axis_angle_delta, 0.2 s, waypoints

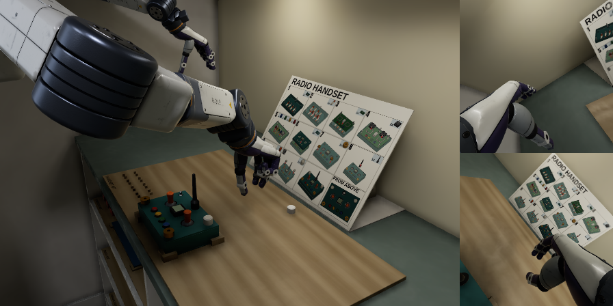R 488 -352 114, 0 1 -100, 97 26 0, 36, tips 15 21 124, 24 72 125, 6 72 125, -10 40 66, -22 40 57. L 664 167 268, 0 0 -100, -100 1 0, 96, tips 15 12 123, 21 -106 124, 4 -106 125, -13 -106 122, -28 -104 102. Base. Camera 21 -934 509, 53 75 -39, 82 -58 0

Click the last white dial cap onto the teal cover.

right position: 6.9 -0.8 -1.7; rotation: -0.64 -0.77 0.00 0.3; gripper: 3.6; thumb: 0.0 0.0 0.0; index: 0.0 0.0 0.0; middle: 0.0 0.0 0.0; ring: 0.0 0.0 -0.1; little: 0.1 0.0 0.1
left position: 0.0 0.0 0.0; rotation: -0.99 0.08 -0.07 0.1; thumb: 0.0 0.0 0.0; index: 0.0 0.0 0.0
base: 0.0 0.0 0.0
